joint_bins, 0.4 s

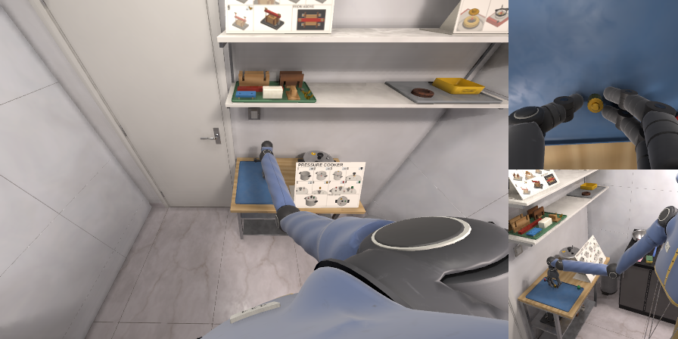R joints 32 10 12 61 14 -94 3, 894 -504 28, 1 0 -100, 84 -55 1, 28, tips 0 -26 177, 15 24 178, -15 24 178. Torso joints 932. Base. Head -26 44. Camera 132 -42 951, 64 -31 -70, -44 -90 0

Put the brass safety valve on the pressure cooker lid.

128 128 128 127 128 129 128 28 128 133 129 128 124 128 128 124 128 128 128 128 128 128 128
